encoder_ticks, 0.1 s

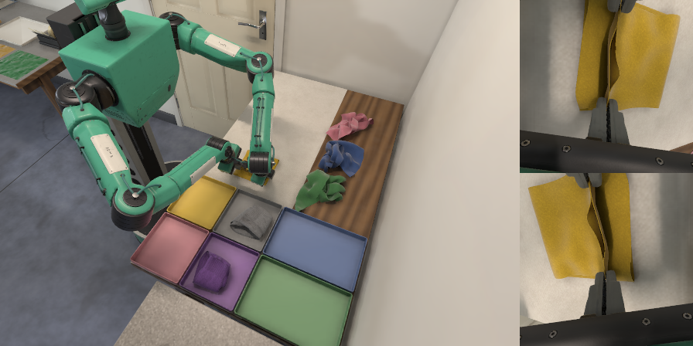R joints 79 33 -105 115 -113 50 -93, 477 -9 35, 9 42 -90, 4 -91 -42, 2. L joints 85 -2 -110 67 89 -95 -112, 596 -6 33, -10 43 -90, 4 90 43, 2. Torso joints 616. Base. Camera 894 -695 1013, -26 56 -79, 91 42 0
2945,2422,854,3358,764,2618,990,2,3012,2031,791,2808,3063,967,774,2,616,0,0,2048

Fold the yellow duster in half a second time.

2937,2445,853,3364,768,2593,964,1,3005,2006,786,2781,3061,954,770,2,616,0,0,2048
